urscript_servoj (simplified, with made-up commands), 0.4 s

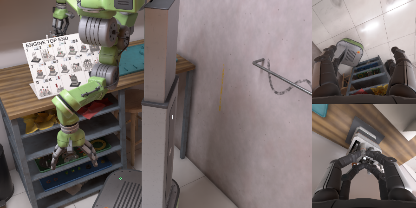R joints 28 26 54 34 52 -132 -59, 602 -456 1026, 17 -2 -98, 16 99 0, 6, tips 18 -12 146, 18 10 145, -18 5 146, -18 -4 146. L joints 87 -62 93 76 129 136 -117, 96 468 924, 0 0 -100, 93 37 0, 126, tips 18 74 147, 18 -74 147, -18 -74 147, -18 74 147. Torso joints 741. Base. Camera -389 1312 1782, 18 -82 -54, -97 -23 2
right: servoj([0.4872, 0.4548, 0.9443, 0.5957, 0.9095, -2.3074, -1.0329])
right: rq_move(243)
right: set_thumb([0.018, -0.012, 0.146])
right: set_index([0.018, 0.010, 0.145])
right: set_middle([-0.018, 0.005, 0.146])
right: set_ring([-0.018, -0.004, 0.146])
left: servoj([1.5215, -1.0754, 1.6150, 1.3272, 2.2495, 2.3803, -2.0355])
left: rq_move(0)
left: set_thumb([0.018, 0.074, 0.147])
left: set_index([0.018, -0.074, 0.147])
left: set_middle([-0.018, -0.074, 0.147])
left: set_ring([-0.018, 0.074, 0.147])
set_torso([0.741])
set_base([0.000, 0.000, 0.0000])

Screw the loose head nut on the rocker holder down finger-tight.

right: servoj([0.4447, 0.4400, 1.0585, 0.4429, 0.7079, -2.2424, -0.1971])
right: rq_move(255)
right: set_thumb([0.018, 0.015, 0.130])
right: set_index([0.018, -0.026, 0.121])
right: set_middle([-0.018, -0.033, 0.117])
right: set_ring([-0.018, 0.035, 0.116])
left: servoj([1.5233, -1.0748, 1.6152, 1.3261, 2.2501, 2.3803, -2.0371])
set_base([0.000, 0.000, -0.0003])
